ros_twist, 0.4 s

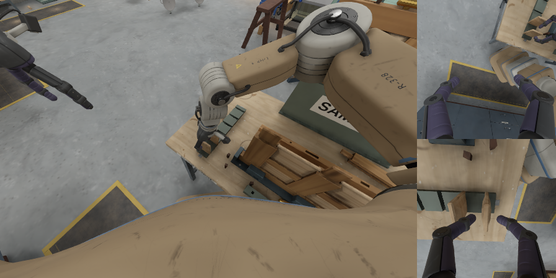R 360 -28 93, 10 10 -99, -70 71 0, 38, tips 0 -28 146, 0 27 146. L 378 301 359, 2 -11 -99, -43 -90 9, 103, tips 0 60 146, 0 -60 147. Base. Camera 86 -7 607, 49 -7 -87, -13 -99 0

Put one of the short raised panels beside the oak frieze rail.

right_twist: {linear: {x: 0.006, y: 0.005, z: -0.047}, angular: {x: 0.02, y: -0.02, z: 0.00}}
right_gripper: {position: 0.030}
right_thumb: {thumb_x: 0.000, thumb_y: 0.011, thumb_z: 0.002}
right_index: {index_x: 0.000, index_y: -0.010, index_z: 0.000}
left_twist: {linear: {x: 0.000, y: 0.000, z: 0.000}, angular: {x: 0.00, y: 0.00, z: 0.00}}
left_gripper: {position: 0.103}
left_thumb: {thumb_x: 0.000, thumb_y: 0.000, thumb_z: 0.000}
left_index: {index_x: 0.000, index_y: 0.000, index_z: 0.000}
cmd_vel: {linear: {x: 0.000, y: 0.000}, angular: {z: 0.000}}
